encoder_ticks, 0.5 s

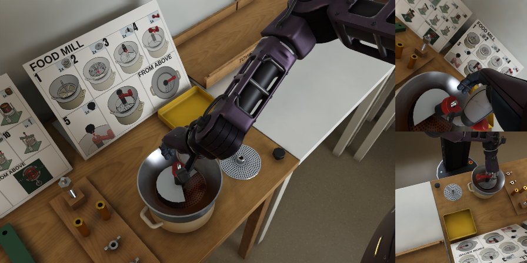R joints 75 26 -117 108 26 -73 112, 466 -42 199, 0 1 -100, 99 -11 0, 44, tips 13 12 105, 20 68 105, 5 68 105, -8 34 55, -18 33 50. Torso joints 917. Base. Camera 189 223 804, 39 -47 -79, -77 -64 0
2906,2344,720,3277,2348,1217,3322,44,13,12,105,20,68,105,5,68,105,-8,34,55,-18,33,50,917,0,0,2048

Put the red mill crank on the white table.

2860,2354,718,3247,2292,1258,3342,47,13,10,105,20,69,105,5,69,105,-8,34,56,-18,33,51,917,0,0,2048
